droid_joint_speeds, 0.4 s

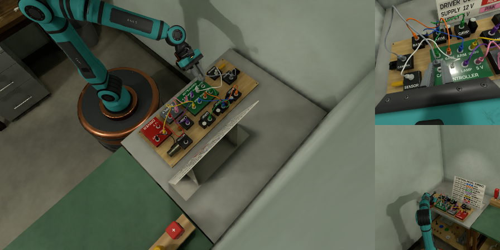R joints -56 -10 126 -52 40 -101, 476 406 90, 71 14 -69, 19 -98 0, 17. Camera 1059 23 1019, -39 18 -90, 55 84 -7

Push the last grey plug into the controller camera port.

[0.00, 0.02, 0.05, -0.07, -0.05, 0.10, 1.00]
